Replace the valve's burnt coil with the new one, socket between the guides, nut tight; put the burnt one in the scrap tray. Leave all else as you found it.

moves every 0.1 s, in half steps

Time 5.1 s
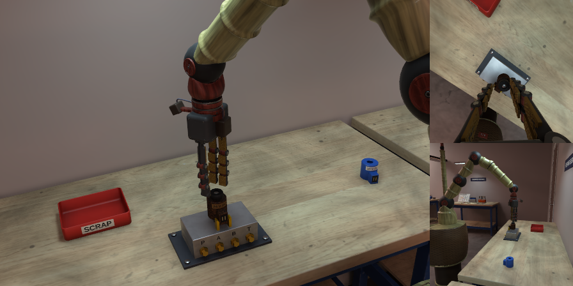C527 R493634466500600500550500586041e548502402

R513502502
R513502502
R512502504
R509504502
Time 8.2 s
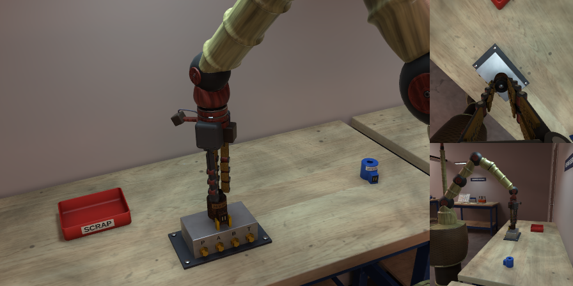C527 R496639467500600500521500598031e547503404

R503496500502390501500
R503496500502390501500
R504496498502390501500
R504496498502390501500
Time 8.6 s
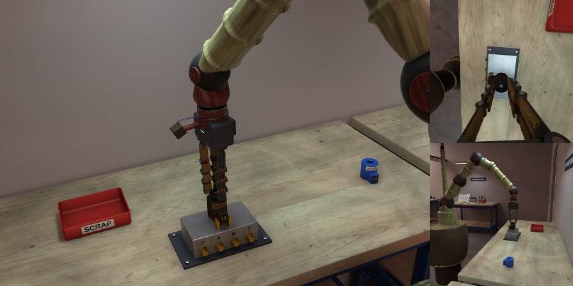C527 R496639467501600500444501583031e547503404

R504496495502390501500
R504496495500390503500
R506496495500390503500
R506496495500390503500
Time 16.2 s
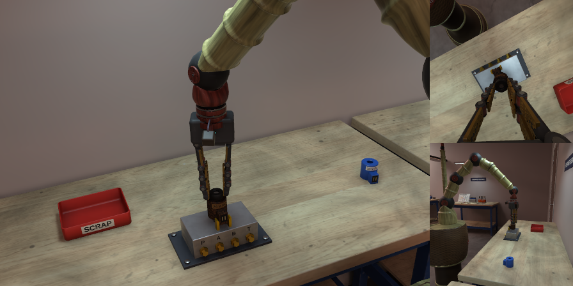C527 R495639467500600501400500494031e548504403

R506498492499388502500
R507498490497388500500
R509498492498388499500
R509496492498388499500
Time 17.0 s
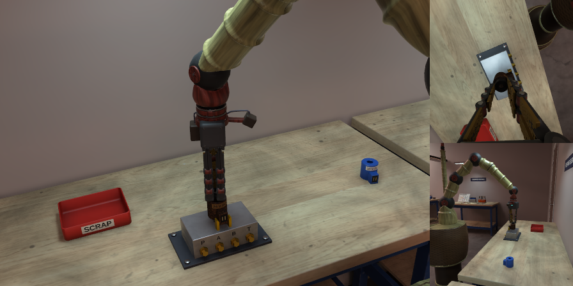C527 R494639467499600500503500400031e549504402

R511496496501388498500
R511496498501388498500
R511496498501388498500
R510496500503388500500
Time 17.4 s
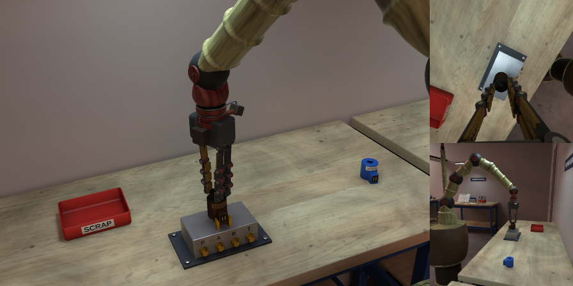C527 R495639466500600499582500442031e548505403

R510496500503388500500
R509496502504388501500
R507496500503388502500
R506496502502394501513
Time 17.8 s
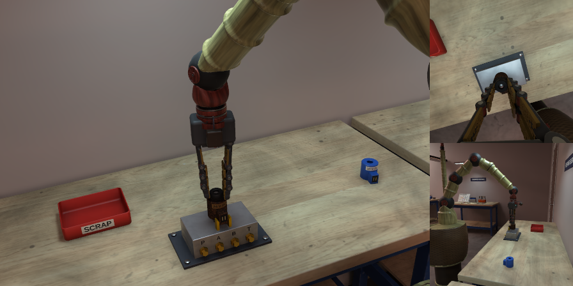C527 R495639466500600500599500510031e548505403

R506496502502428501500
R506496502502466501500
R504496501502488501500
hold
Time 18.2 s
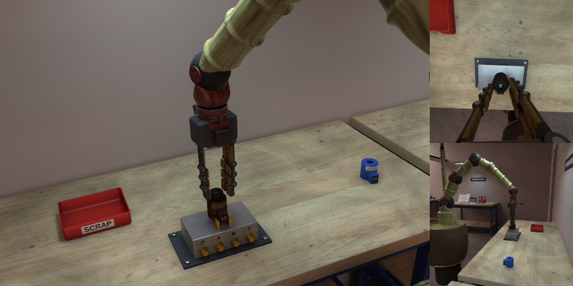C527 R496639466500600500590500544043e548505402

Re488496516
hold
hold
Re488498516
Re488498516
Re488498516
Re488498516
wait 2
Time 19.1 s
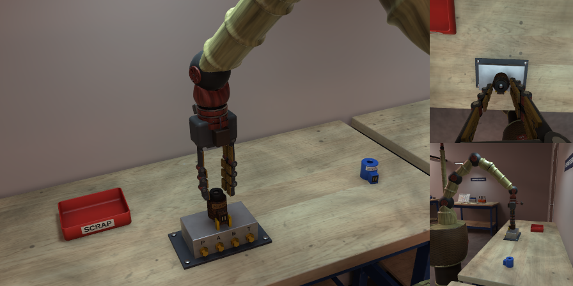C527 R495638466500600500590500544044e548505402

R503498500500546500500
R503498500497592500500
R503496500497612500500
R503496500500612500500
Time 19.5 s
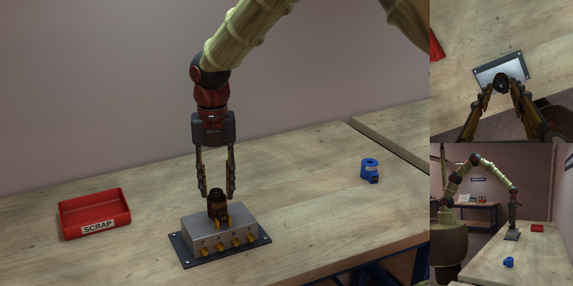C527 R495639466500600499600500492044e548505403

R503498500501612498500
R503498500500614500500
R503498500500614500500
R503498500498612499500
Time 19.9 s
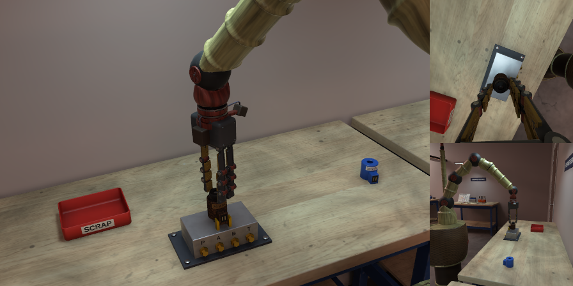C527 R495639466500600500561500421044e548505402

R504498498498612499500
R503498500500614500500
R503496500500614500500
R503496500499612502500
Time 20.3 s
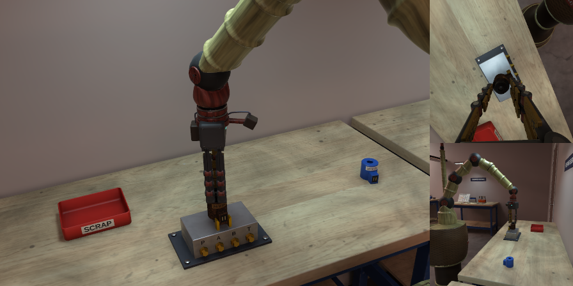C527 R495639466500600500483500401044e548505402

R503496500499612502500
R503498500498612499500
R503498500498612499500
R503498500500614500500
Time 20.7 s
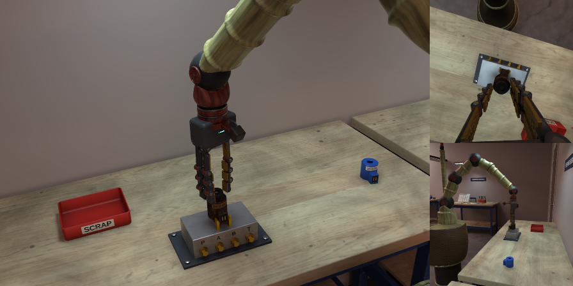C527 R495639466500600500417500445044e548505403

R503496500500614500500
R504496498500612500500
R503496500500612500500
R501496498500612500500
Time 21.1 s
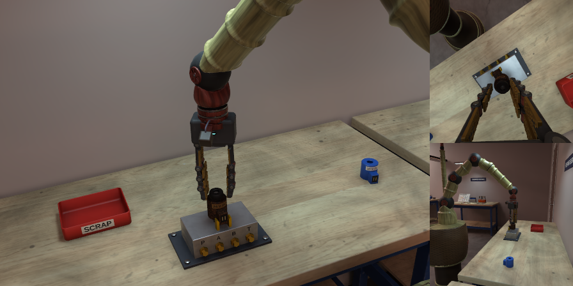C527 R496639466500600500403500524044e548505402

R501496498499614502500
R503498500499614502500
R504498501498612499500
R503498500498612499500
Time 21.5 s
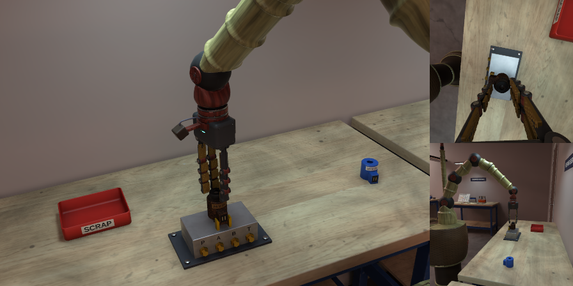C527 R496639466500600500452500588044e548505402

R501496498500612500500
R502496497500612500475
R504496498500612500500
R503498500500606500500
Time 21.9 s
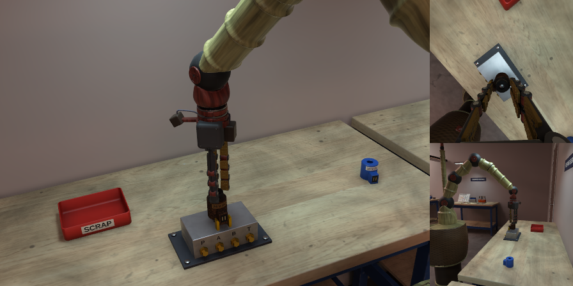C527 R496639466500600500532500595044e549505402

R502498501500568500500
R502496501500526500500
R503496500
hold
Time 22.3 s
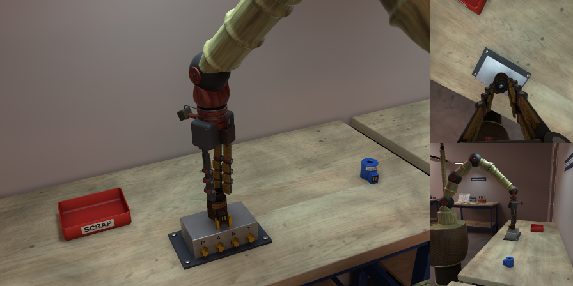C527 R495639466500600500559500581031e548506402

hold
hold
R503496500500454500500
R503496500502408501500
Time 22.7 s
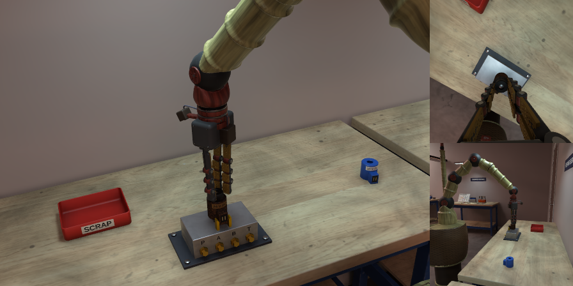C527 R496639466500600500549500587030e548506402

R503496500502388501500
R501496498502388501500
R502496497502388501500
R502496497502388501500
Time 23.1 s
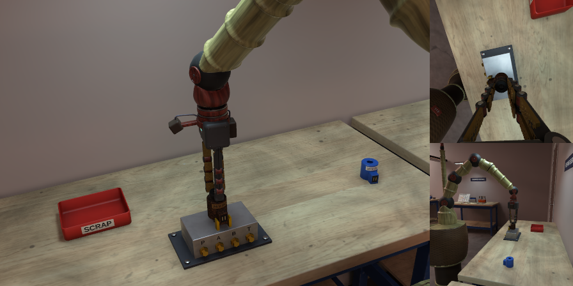C527 R496639467500600500470500595030e548506402

R504496495502388501500
R502496494502388501500
R502496494500388503500
R503496492499388502500
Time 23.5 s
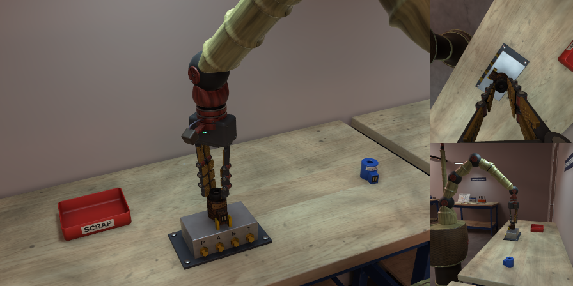C527 R495639467501600500415501552030e549506402

R505496494499388502500
R506496492499388502500
R506496492499388502500
R506496492499388502500
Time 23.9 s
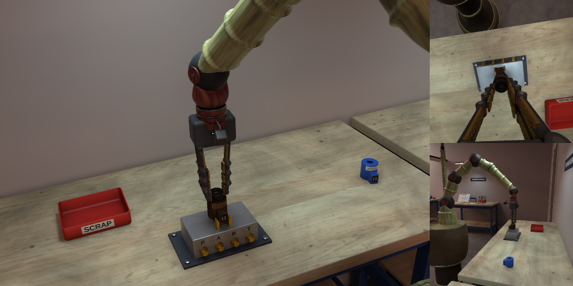C527 R495639467500600501407500464030e549506402

R508496493498388499500
R508496493498388499500
R509496494498388499500
R509496494498388499500
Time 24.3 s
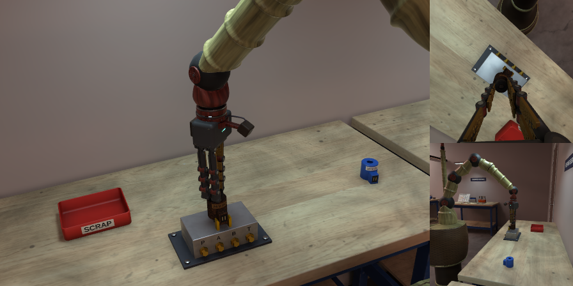C527 R495639467499600500463500407030e549506402

R509496494500388497500
R511496496501388498500
R511496496501388498500
R510496497501388498500
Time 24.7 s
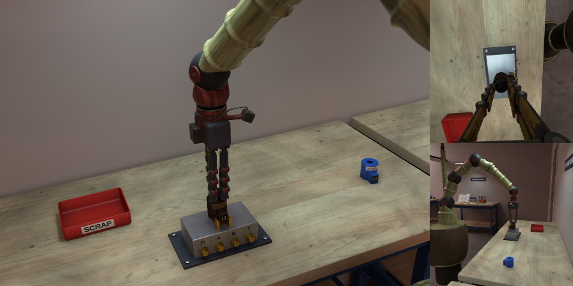C527 R495639467499600500543500410030e549506402

R510496497501388498500
R508496499503388500500
R508496499503386500500
R508496499503386500500
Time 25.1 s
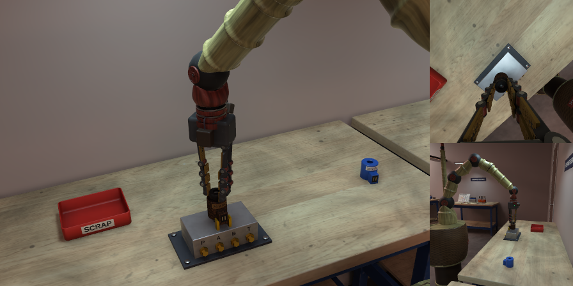C527 R495639466500600499592500460030e549506402

R507496500502388501500
R507496500502396501513
R507496500502428501500
R506496499502464501500
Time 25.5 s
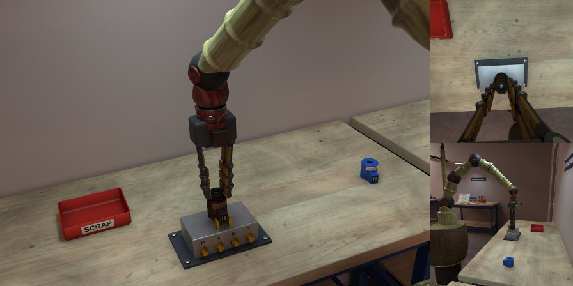C527 R495639466501600500592500539030e549506402

hold
R504496501499498502500
hold
R502498501500500500500
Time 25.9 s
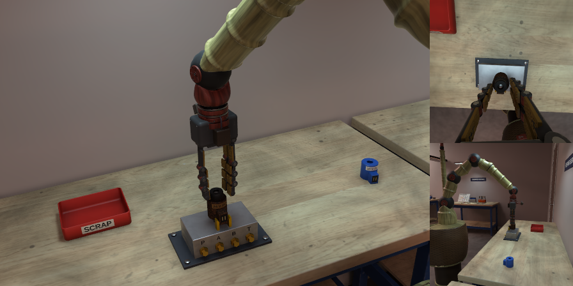C527 R496638466500600500590500544044e549506402

Re490494510
hold
hold
hold
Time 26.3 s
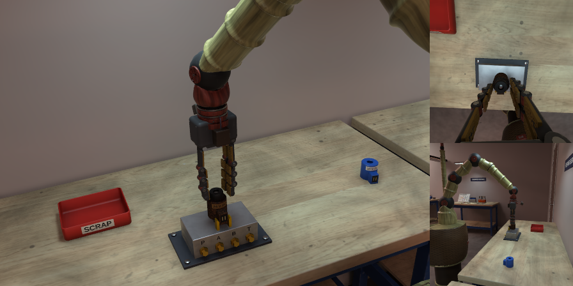C527 R495639466500600500590500544044e549505402

R504496498500546500500
R504496498500592500500
R503496500500612500500
R502496501500614500500
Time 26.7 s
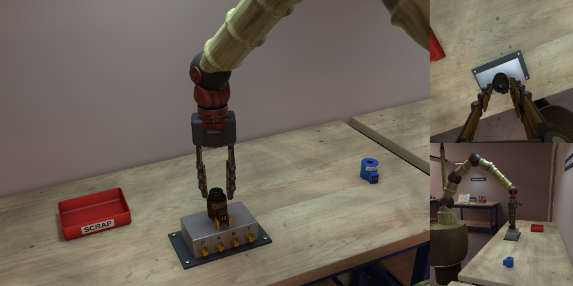C527 R496639466500600500600500503043e549505402

R502496501500614500500
R503496500498612499500
R501496498498612499500
R503496500500614500500
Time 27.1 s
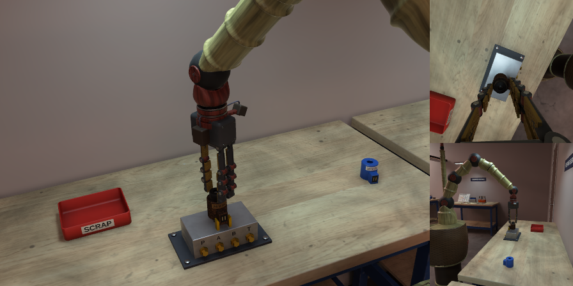C527 R495638466501600500562499422043e548506402

R503496500500614500500
R504496498500612500500
R504498498500612500500
R503498500500614500500
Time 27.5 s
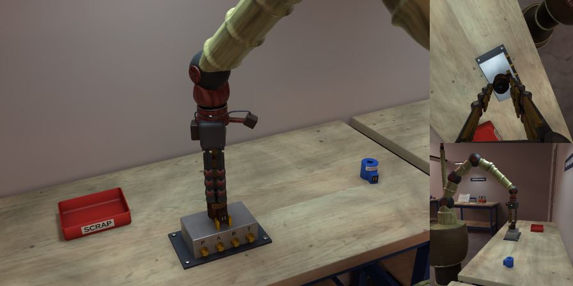C527 R496638466500600500484500401043e549505402

R503498500499614502500
R503496500499612502500
R503496500498612499500
R503496500498614499500
